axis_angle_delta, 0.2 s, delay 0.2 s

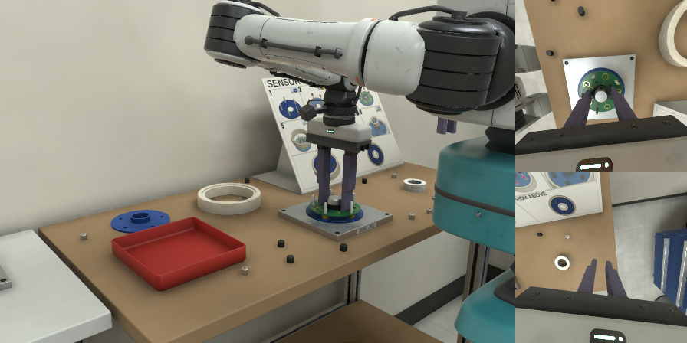R 419 -421 972, 0 0 -100, -29 -96 0, 22. L 399 24 881, 0 0 -100, 100 8 0, 48. Base. Camera -253 765 1236, 74 -61 -29, -63 -77 0

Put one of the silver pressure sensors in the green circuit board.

right position: 0.0 0.0 0.0
left position: 0.0 0.1 1.5; rotation: -0.96 0.24 0.13 0.1
base: 0.0 0.0 0.0
